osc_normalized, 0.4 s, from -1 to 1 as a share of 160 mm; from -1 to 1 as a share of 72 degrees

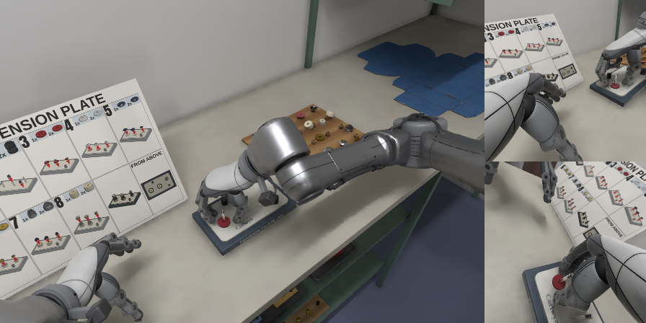R 547 -83 44, 0 0 -100, 82 57 0, 35, tips 14 25 134, 26 76 136, 7 77 135, -11 44 69. L 532 127 78, -6 -46 -89, -91 40 -15, 104, tips 9 10 133, 25 -112 135, 6 -113 135, -11 -113 131. Base. Camera 189 160 601, 56 -47 -68, -67 -74 -4

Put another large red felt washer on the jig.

[0.006, 0.001, 0.057, 0.000, 0.000, 0.000, 0.30, 0.000, 0.000, 0.000, 0.000, 0.006, 0.000, 0.000, 0.000, 0.000, 0.000, 0.001, 0.007, 0.000, 0.000, 0.000, 0.000, 0.000, 0.000, -1.00, 0.000, 0.000, 0.000, 0.000, 0.000, 0.000, 0.000, 0.000, 0.000, 0.000, 0.000, 0.000, 0.000, 0.000, 0.000]
